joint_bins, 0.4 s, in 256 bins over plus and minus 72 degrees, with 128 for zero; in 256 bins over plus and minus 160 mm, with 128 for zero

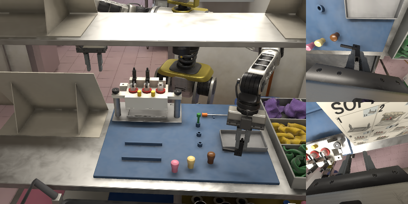R joints 119 37 -109 83 -67 92 23, 493 -205 1111, 0 0 -100, 34 -94 0, 36. L joints 97 46 -101 55 -85 79 -163, 594 401 995, 17 2 -99, -13 99 0, 13. Torso joints 431. Base. Camera 1380 448 1637, -77 -35 -54, -40 91 -2

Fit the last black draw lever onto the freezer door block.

128 128 128 128 128 128 128 83 140 135 121 154 128 134 168 0 128 128 128 128
